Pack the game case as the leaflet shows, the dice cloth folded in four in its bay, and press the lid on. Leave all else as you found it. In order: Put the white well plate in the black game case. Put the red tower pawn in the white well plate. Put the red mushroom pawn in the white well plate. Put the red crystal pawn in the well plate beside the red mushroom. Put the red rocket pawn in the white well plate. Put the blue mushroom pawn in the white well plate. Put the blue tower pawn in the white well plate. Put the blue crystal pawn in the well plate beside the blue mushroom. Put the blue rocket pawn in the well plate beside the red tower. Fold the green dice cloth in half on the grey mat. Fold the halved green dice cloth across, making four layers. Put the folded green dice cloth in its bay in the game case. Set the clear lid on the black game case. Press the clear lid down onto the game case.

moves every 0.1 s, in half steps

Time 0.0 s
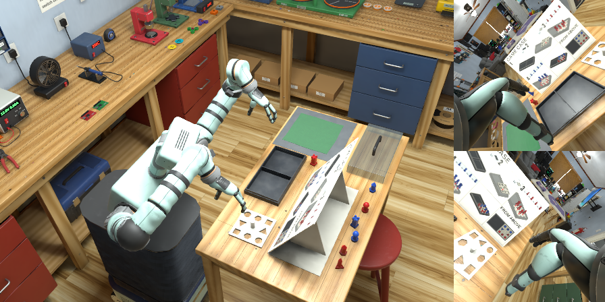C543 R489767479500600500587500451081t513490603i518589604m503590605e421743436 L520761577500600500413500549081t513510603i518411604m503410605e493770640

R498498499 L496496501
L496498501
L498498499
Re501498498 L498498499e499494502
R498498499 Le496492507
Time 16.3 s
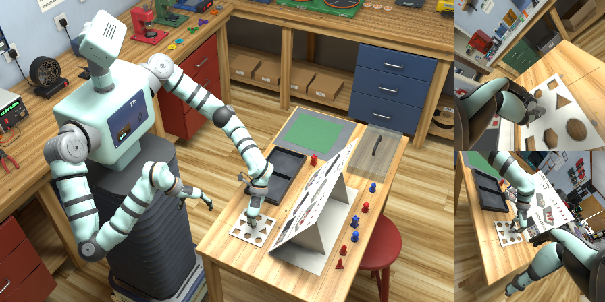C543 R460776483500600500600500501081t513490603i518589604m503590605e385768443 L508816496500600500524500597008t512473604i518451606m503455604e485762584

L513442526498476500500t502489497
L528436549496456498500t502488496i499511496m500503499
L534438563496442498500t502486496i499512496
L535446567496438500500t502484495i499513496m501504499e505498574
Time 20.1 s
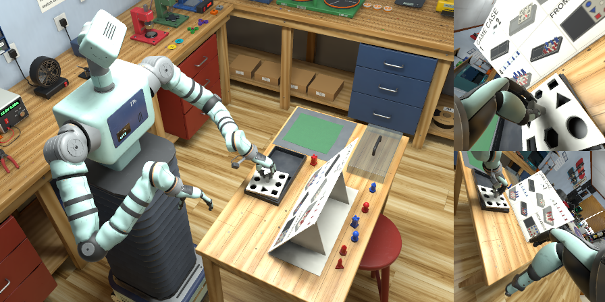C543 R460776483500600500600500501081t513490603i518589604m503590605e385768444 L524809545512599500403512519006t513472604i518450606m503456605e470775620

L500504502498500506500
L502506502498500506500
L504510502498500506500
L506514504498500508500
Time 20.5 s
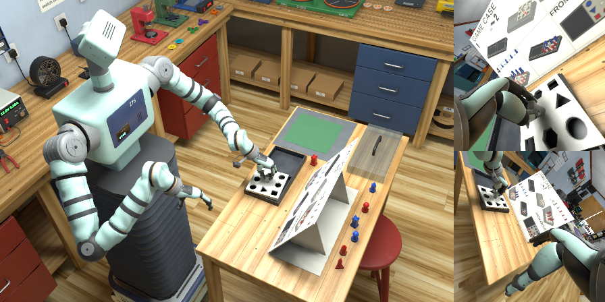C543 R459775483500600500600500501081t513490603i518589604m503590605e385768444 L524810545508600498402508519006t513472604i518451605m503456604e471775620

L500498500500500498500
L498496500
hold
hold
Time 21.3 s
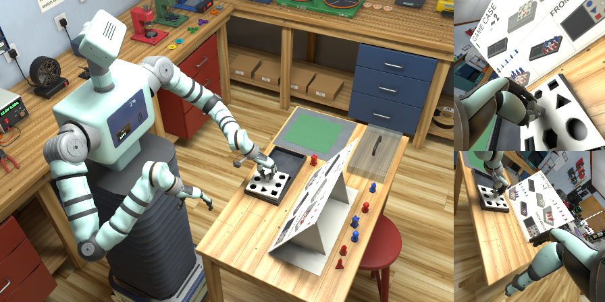C543 R460776483500600500600500501081t513490603i518589604m503590605e385768444 L525809545508600499402508519007t513473604i518451605m503456604e471775620

L520478507502500510500
L524488509503500514500
L516492505
hold
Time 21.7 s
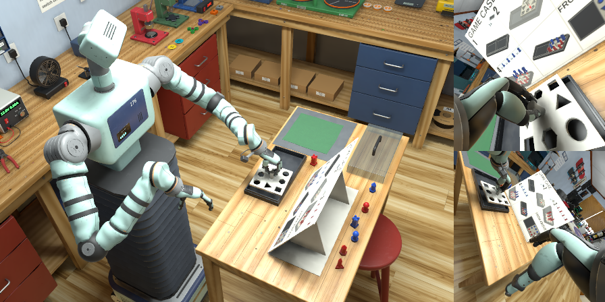C543 R460776483500600500600500501081t513490603i518589604m503590605e385768444 L529806547500600500402500519007t513473604i518451605m503456604e475772619

L498494500500500500500
hold
hold
hold
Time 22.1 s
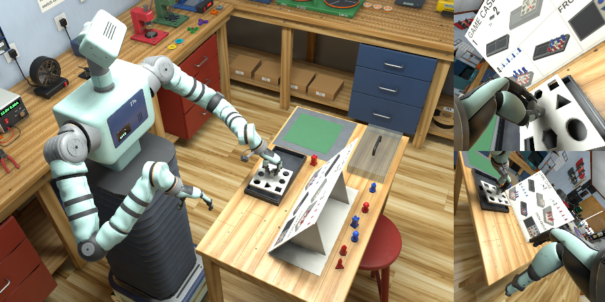C543 R460776483500600500600500501081t513490603i518589604m503590605e385768444 L529806546500600500402500519007t513473604i518451605m503456604e475772618

L498500502500502494500
L496500502500506488500
L494500502498508488500
L494502504498508488500
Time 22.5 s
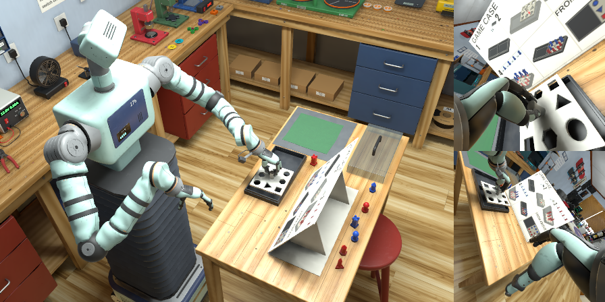C543 R460776483500600500600500501081t513490603i518589604m503590605e385768444 L529807547507600499403507523007t513473604i518451605m503456604e474772621

L494500502497506486500
L494500502498506488500
L494504500498504494500
L492504498t501484495i498514495m501500500
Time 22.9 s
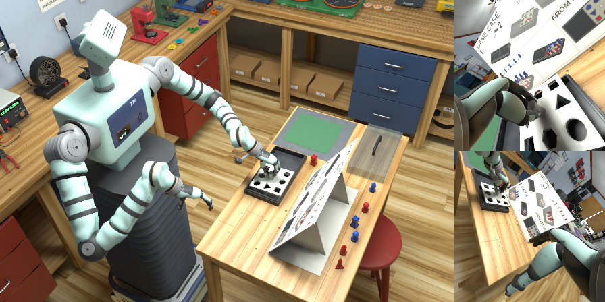C543 R460776483500600500600500501081t513490603i518589604m503590605e385768444 L528808547514599497405514526007t513473604i518451605m503456604e472773624

L490504498
L488502498
L488500498
L488498498
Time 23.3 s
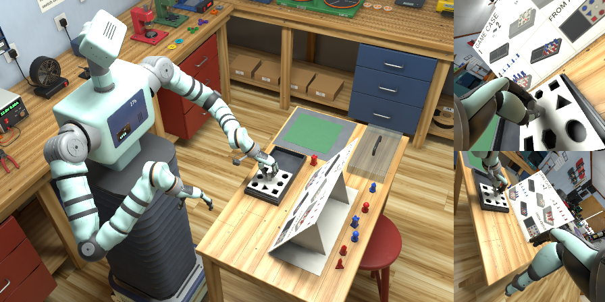C543 R460776483500600500600500501081t513490603i518589604m503590605e385768444 L526809546514599497405514526007t512472604i517450606m504455605e471774624

L488498498
L490500498
L494504500500500502500
L496506500498500506500
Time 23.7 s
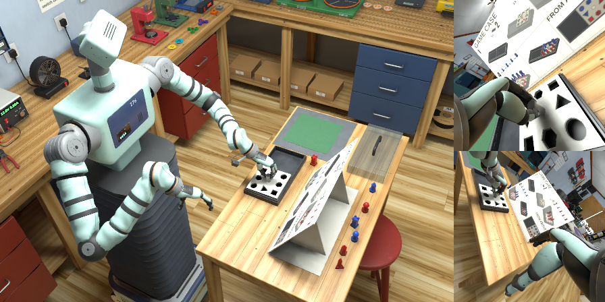C543 R460776483500600500600500501081t513490603i518589604m503590605e385768444 L525810546513599497404513526007t513472604i517449606m504455605e470774623

L500506502498500508500
L502506502498500506500
L502508504498500506500
L504508504498500506500
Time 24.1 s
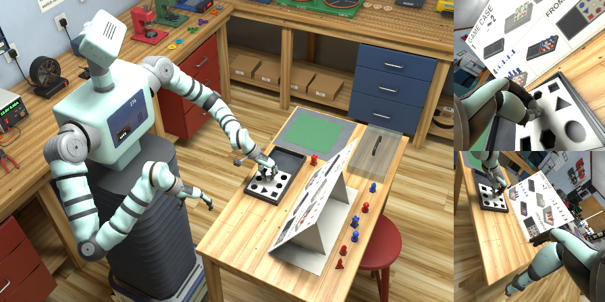C543 R460776483500600500600500501081t513490603i518589604m503590605e385768444 L526812546508600496404509526007t513472604i517450606m504455605e470774623

L504508502498500506500e508492502
L502508502
L502512504500500502500
L500496502
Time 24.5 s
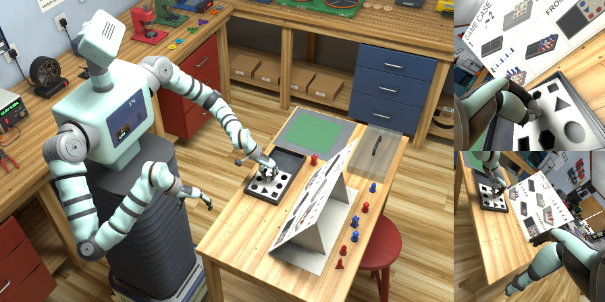C543 R459775483500600500600500501081t513490603i518589604m503590605e385768444 L526813546506600495404507526008t513473604i517450606m504454605e471773623

hold
Lm500503498
hold
hold
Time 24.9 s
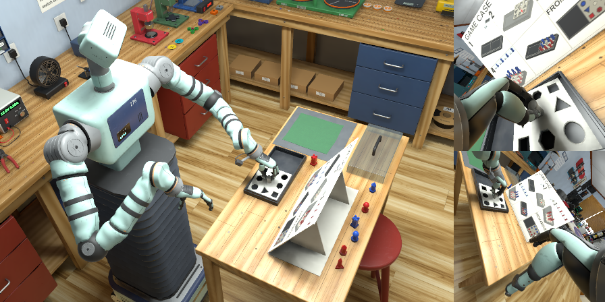C543 R460776483500600500600500501081t513490603i518589604m503590605e385768444 L526813546505600495404506526008t513473604i517450606m504454605e472773623

hold
L500478502
L502460502500500502500
L514464503504500506500
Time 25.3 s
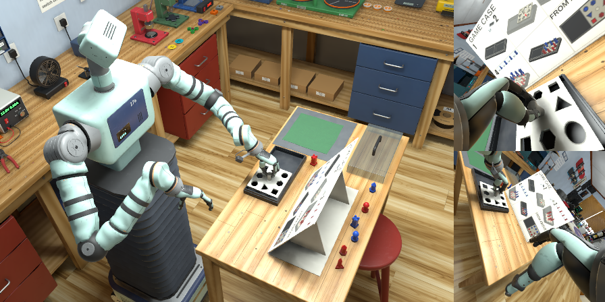C543 R460776483500600500600500501081t513490603i518589604m503590605e385768444 L527808547504600495404505526008t512473604i517450606m504454605e472772624

L524478505510500510500
L516488503508500508500
hold
hold
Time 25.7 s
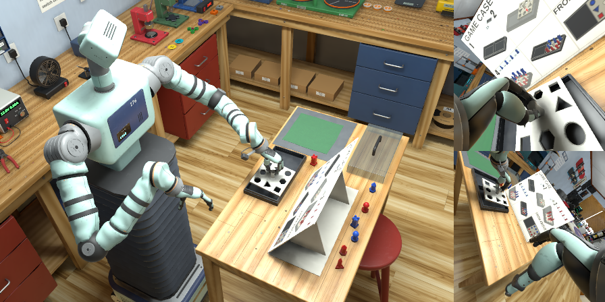C543 R460776483500600500600500501081t513490603i518589604m503590605e385768444 L530806547500600500403500526008t512473604i517450606m504454605e476770621

hold
L496496500496500498500
L494498498492498494500
L492500498490496492500
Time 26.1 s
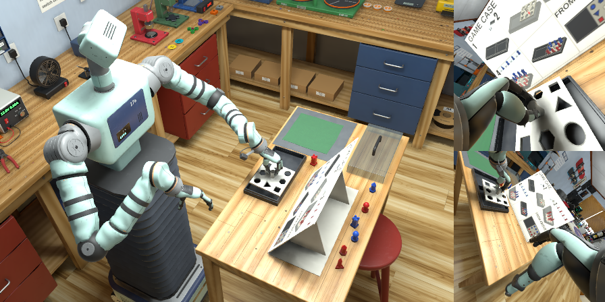C543 R460776483500600500600500501081t513490603i518589604m503590605e385768444 L529806547503600496403503525008t512473604i517450606m504454605e475770622

L490500498490496492500
L490498498490498492500
L488500498490498492500
L490502498492496492500
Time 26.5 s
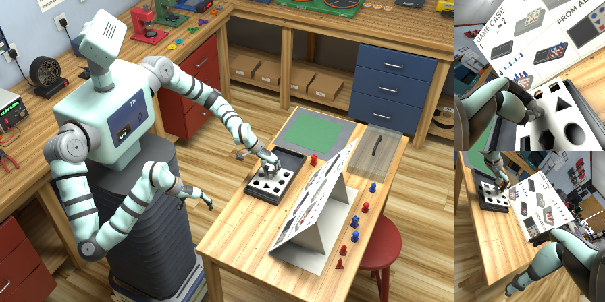C543 R460776483500600500600500501081t513490603i518589604m503590605e385768444 L528807546509599489403511522008t512473604i517450606m504454605e471773625

L490504498496498496500
L490504498
L490502498
L490500498
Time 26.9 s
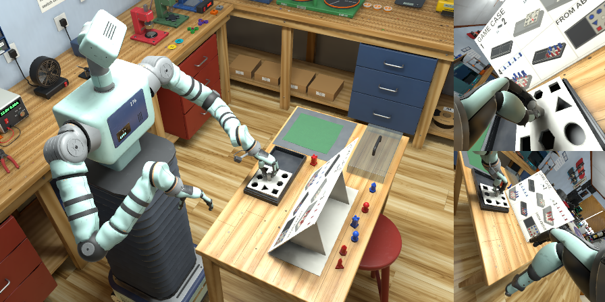C543 R460776483500600500600500501081t513490603i518589604m503590605e385768444 L526808546510599488403512522008t512473604i517450606m504454605e469774625

L488500498
L486500499
L488498498
L492500498500500502500
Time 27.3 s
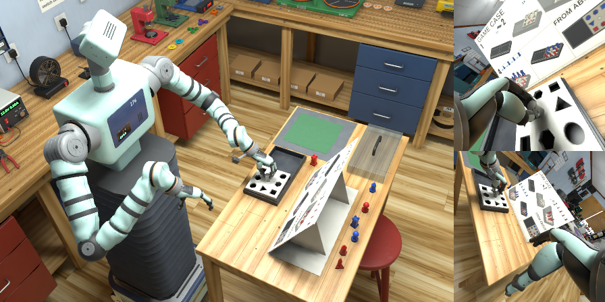C543 R460776483500600500600500501081t513490603i518589604m503590605e385768444 L524809545510599488403512521008t512472604i517450606m504454605e468775625

L494504498498500504500
L498506500498500506500t504485495m499503499
L500508500498500508500
L500508500498502508500
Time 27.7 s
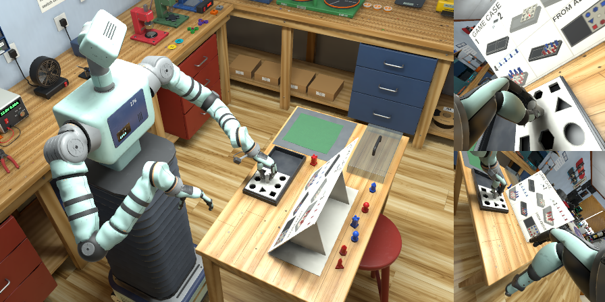C543 R460776483500600500600500501081t513490603i518589604m503590605e385768444 L524811545504599486403507521007t512473604i517450606m503455605e469775625

L502506502498500506500
L504506502498500506500
L504506502m501501500
L502506502500500502500
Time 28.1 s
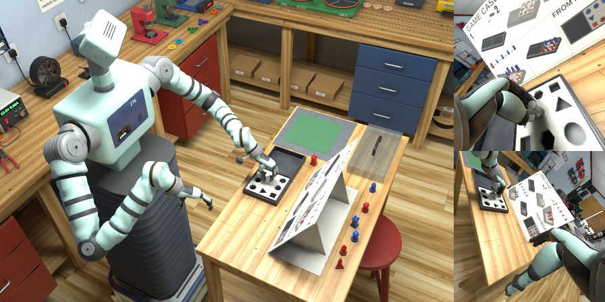C543 R460776483500600500600500501081t513490603i518589604m503590605e385768444 L525813546501599486402504522007t512473604i517450606m503455605e469774625

L500508502
L500508500
L500506500
hold
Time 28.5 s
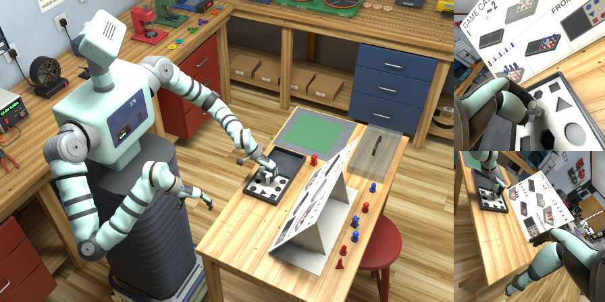C543 R460776483500600500600500501081t513490603i518589604m503590605e385768444 L525816546500599485402503522007t512473604i517451606m504455605e469775624

hold
Lt502485495i500513495
Lt501493498i500506498
Lt500501500i500499500m500499500
hold
Lt500501500i500498500m500497500
Lt500501500i500498500m500497500
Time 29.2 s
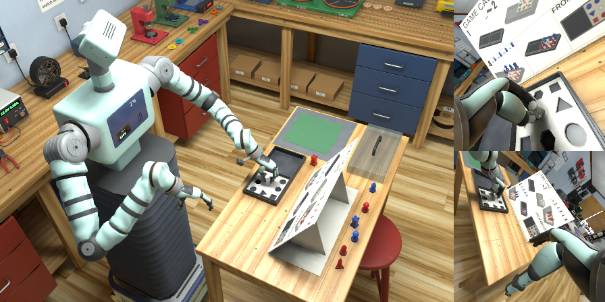C543 R460776483500600500600500501081t513490603i518589604m503590605e385768444 L525816546500599486402503522011t512476605i517449606m504454605e469775624

Lt500503500i499496500m500495500
Lt500508499i500492499m500489500
L498498500
Lt501503500i501496500
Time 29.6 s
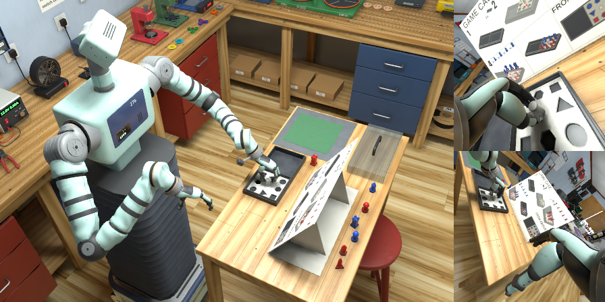C543 R460776483500600500600500501081t513490603i518589604m503590605e385768444 L526816546500599486402504522022t512480604i516444605m504446605e469775624

Lt500498500
L500478502e510490504
L506452506500498500500t500498500m500499500e518484505
L537446521502490500500e524480499
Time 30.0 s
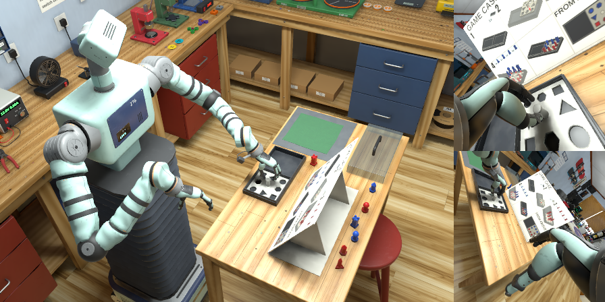C543 R460776483500600500600500501081t513490603i518589604m503590605e385768444 L526811546501599486402504521026t512480604i517441606m504442605e471773625

L576454541506480500500e534474493
L596466550508472502500e537470485
L604480554510468502500
L608492554510468502500
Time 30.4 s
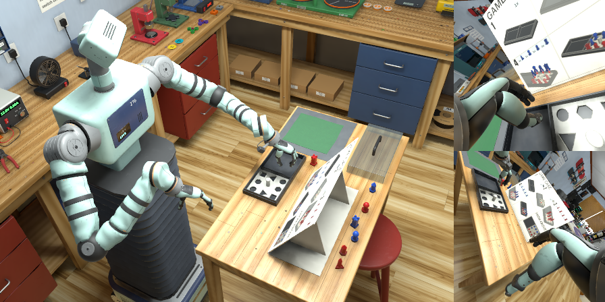C543 R460775483500600500600500501081t513490603i518589604m503590605e385768444 L546804557501600491400501502026t512480604i517441606m504441605e479767622

L608504554510468502500
L598510554510470502500
L588510553508474500500
L570506541506480500500
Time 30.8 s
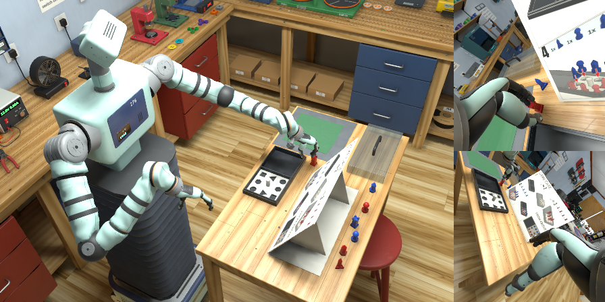C543 R460776483500600500600500501081t513490603i518589604m503590605e385768444 L569806570500600498402499479026t512480604i517441606m504441605e487760613

L547504530504488500500
L525502517502494498500
hold
L498496502
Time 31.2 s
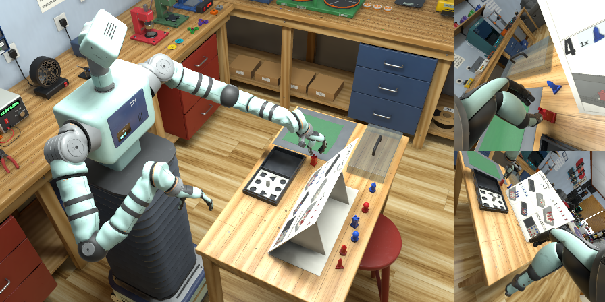C543 R460776483500600500600500501081t513490603i518589604m503590605e385768444 L576808574499600499404499474026t512480604i517441606m504441605e490757608

hold
Lt500501500i500499499m500499500
L498500500500520500500t500502500i500498499m500498500
L496502500500544500500i500498500
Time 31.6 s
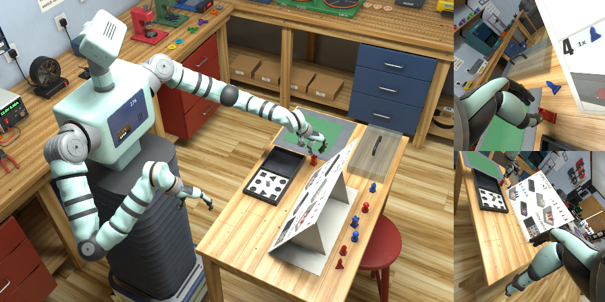C543 R460776483500600500600500501081t513490603i518589604m503590605e385768444 L576808574500600500403500476027t512480604i517441605m504441605e490757610

L494504502500560500500
L494506502500568500500
L496514502500560498500
L496522502498548498500
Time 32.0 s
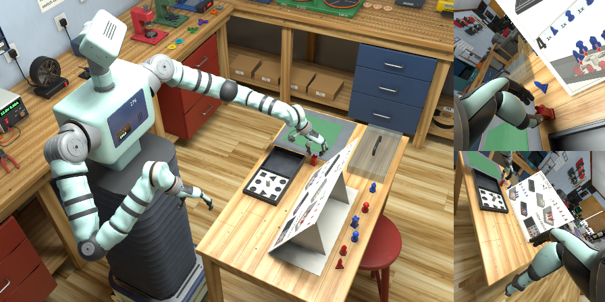C543 R460775484500600500600500501081t513490603i518589604m503590605e385768444 L575811574500600501403500526030t512482604i517439605m504439605e489756616

L496530502498528500500
L496532500500510500500
L496522498500502500500
hold
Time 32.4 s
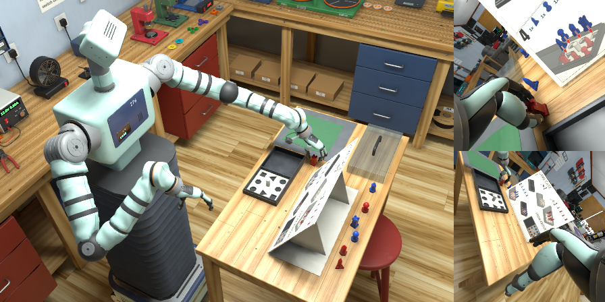C543 R460776483500600500600500501081t513490603i518589604m503590605e385768444 L575818574500600500408500538030t512482604i517439605m504439605e489757614

hold
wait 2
L498496500
Lt500496500i500504500m500503500
Lt500495500i500505500m500504500
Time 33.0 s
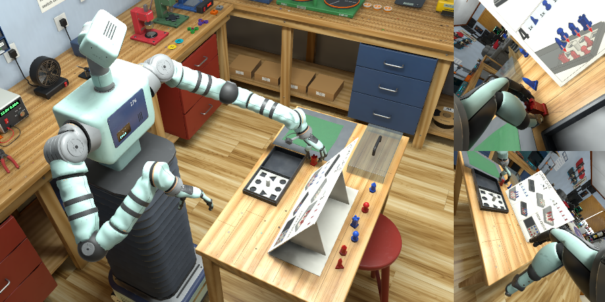C543 R460776483500600500600500501081t513490603i518589604m503590605e385768444 L575818574500600500407500538029t512481604i517440605m504440605e489757614

Li500506500m500504500
Lt500496500i500506500m500505500
Lt500497500i500506500m500505500
Lt500497500i500506500m500505500
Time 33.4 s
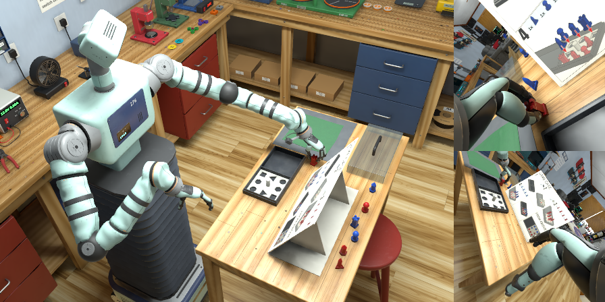C543 R460776483500600500600500501081t513490603i518589604m503590605e385768444 L575818574500600500407500538018t512477604i517447606m504445605e489757614

Lt500497500i500506500m500505500
Lt500501500i500501499m500505500
Lm500505500
Li500500499m500505500
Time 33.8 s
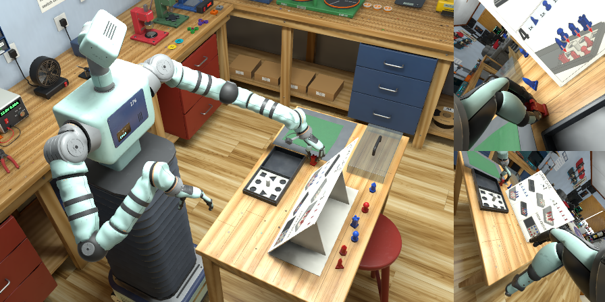C543 R460776483500600500600500501081t513490603i518589604m503590605e385768444 L575818574500600500407500538014t512477605i517450605m504451605e489757614

Lm500505500
Li500499500m500505500
Lt500497500i500501500m500501500
Lt501495499m500500499
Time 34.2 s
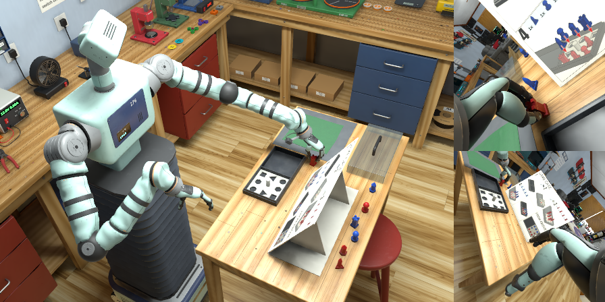C543 R460776483500600500600500501081t513490603i518589604m503590605e385768444 L575818574500600500407500538012t512477604i517449605m504456606e489757614

L498488500500502500500t501494499i500503499m500500499
L496466500500506500500
L488440498500516500500i500504499e505480534
L466420495500536500500t500497499
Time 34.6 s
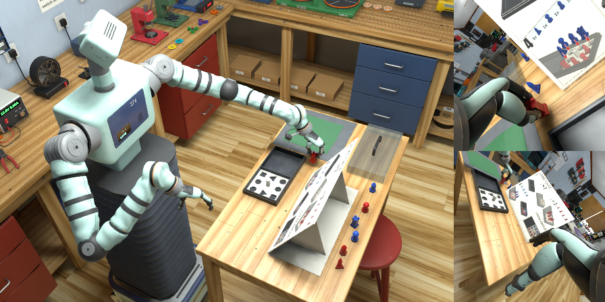C543 R460776483500600500600500501081t513490603i518589604m503590605e385768444 L574811574500600500410500543009t513475604i518450605m504455605e489755618

L444414492500552500500t500496499
L428426489498560500500t500495499i500505499m500501500
L417450485498562502500t501494499
L413476481500564502500t501493498i500506498m500502499
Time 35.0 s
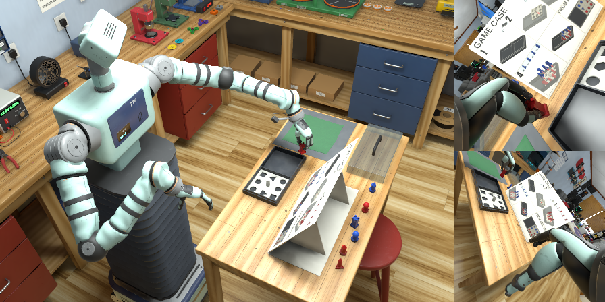C543 R460775484500600500600500501081t513490603i518589604m503590605e385768444 L560796571501600500436501577009t512474604i518450606m504456605e486751632

L411496478500564502500
L411512476500564504500
L411522476500564502500t501492499i499507498m500502500
L407528476498564502500m500501500
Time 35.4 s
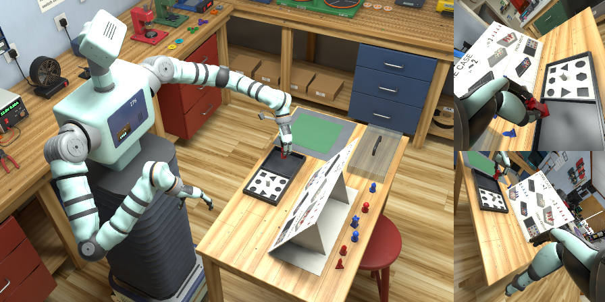C543 R460776483500600500600500501081t513490603i518589604m503590605e385768444 L541798566501600501480500598008t512474604i518450605m504457604e482753636

L407534478498560502500
L413540479500552502500
L429544483500540502500
L460542490500524502500
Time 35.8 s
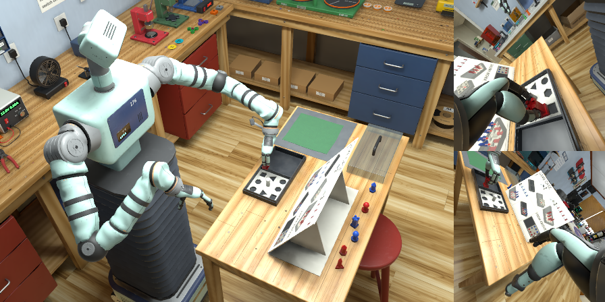C543 R460776483500600500600500501081t513490603i518589604m503590605e385768444 L523808561501600500518500598007t512474605i518450606m504457605e479758635

L484534497500510502500
L494516498
hold
L498498500
hold
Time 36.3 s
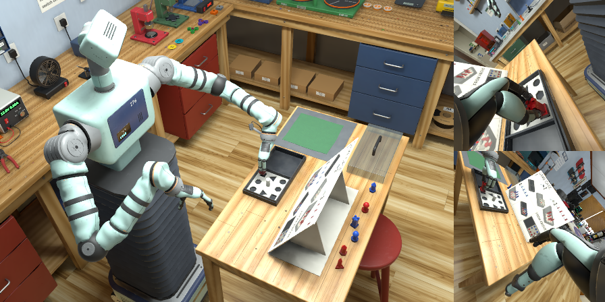C543 R460776483500600500600500501081t513490603i518589604m503590605e385768444 L521813561500600500523500597007t512474605i518450606m504457605e478761634

L498496498500502500500
L502496496500504500500
L504496494500504498500
L502496496
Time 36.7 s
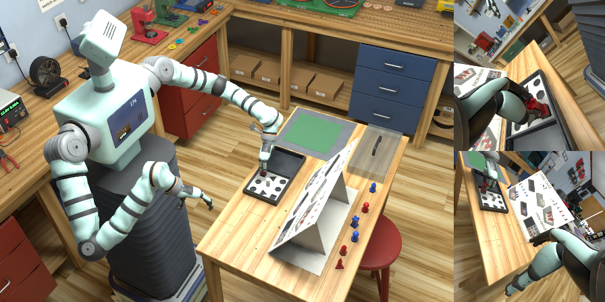C543 R460776483500600500600500501081t513490603i518589604m503590605e385768444 L522813560500600500525500597007t512474605i518450606m504457605e479761632

hold
hold
hold
L498500498502498502500
L498504498502492504500
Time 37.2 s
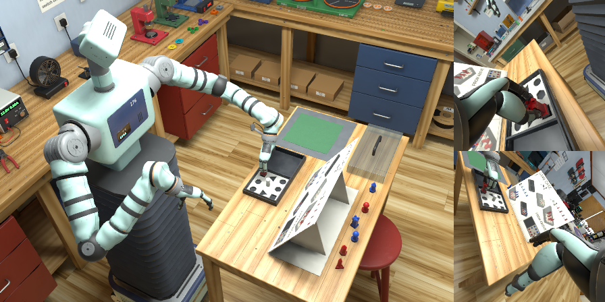C543 R460776483500600500600500501081t513490603i518589604m503590605e385768444 L522813559499600501524500597007t512474605i518450606m504457605e479761632

L498506500
L498508500
L498508500
L498506500
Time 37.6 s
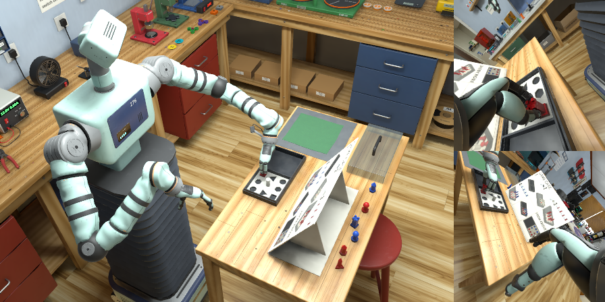C543 R460776483500600500600500501081t513490603i518589604m503590605e385768444 L522815559498600501522500598007t512474605i518450606m504457605e479762631

L496502500
L496500500
L498498500
hold
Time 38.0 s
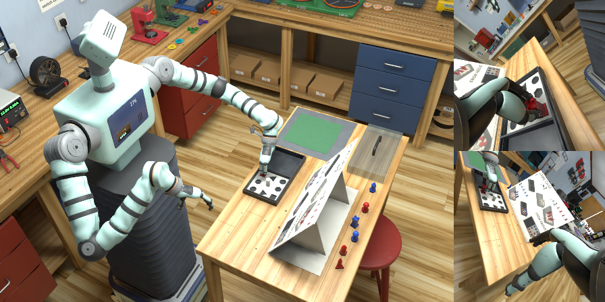C543 R460776483500600500600500501081t513490603i518589604m503590605e385768444 L522816559498600501522500598007t512474605i518450606m504457605e478762631

Lt502493498
Lt501497499i500503499
Lt500501500i500499500m500499500
hold
Lt500502500i500498500m500498500
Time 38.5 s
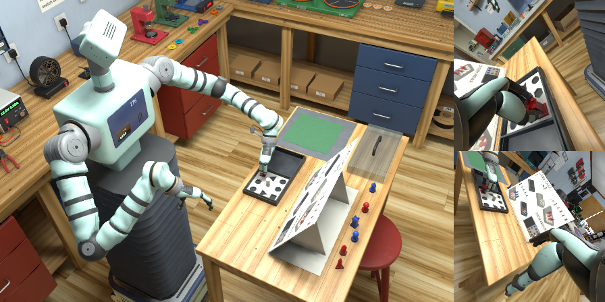C543 R460776483500600500600500501081t513490603i518589604m503590605e385768444 L522816559498600501522500598010t512475605i518448606m504457605e479762631

Lt500502500i500498500m500497500
Lt500504500i500496500m500495500
Lt500507500i500493500m500487501
Lt500504500m500488501
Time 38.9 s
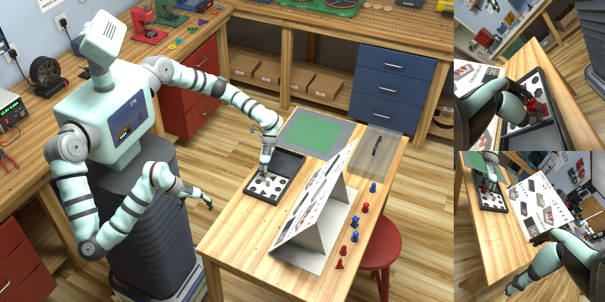C543 R460776483500600500600500501081t513490603i518589604m503590605e385768444 L522816559498600501522500598022t512480605i518443606m504448605e479762631

Lt500501500i500497500
Lm500496500
hold
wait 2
L498496500
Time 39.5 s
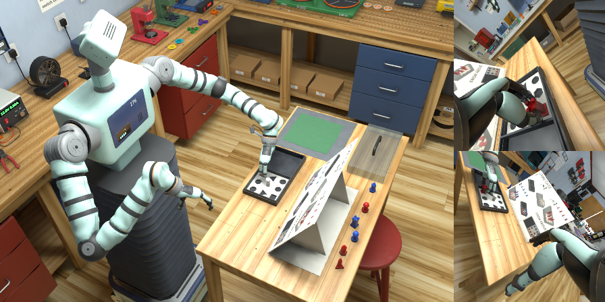C543 R460776483500600500600500501081t513490603i518589604m503590605e385768444 L522816559498600501522500598026t512480605i518441606m504442605e479762631

R498512500500508500500 L498478500
R498532500500518500500 L496454502
R496548500500532500500 L475446519500506500500
R496558500500544500500 L444450540500516500500
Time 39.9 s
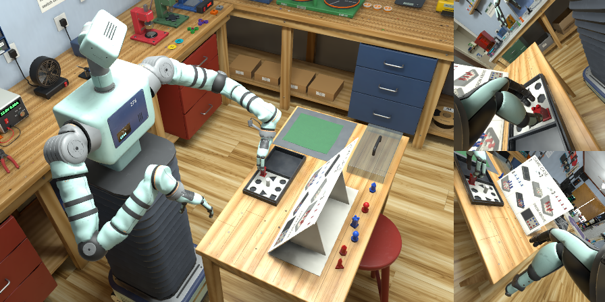C543 R460784483500600500598500482081t513490603i518589604m503590605e383772447 L518807562499600501525499597026t512480605i518441606m504442605e479758636

R496558502500548498500 L422458557500524500500
R496554502500544498500 L413466565498528500500e461474572
R498548500498534500500 L416474563498528500500e458474564
R498538500498524500500 L424478555500524502500e464470553
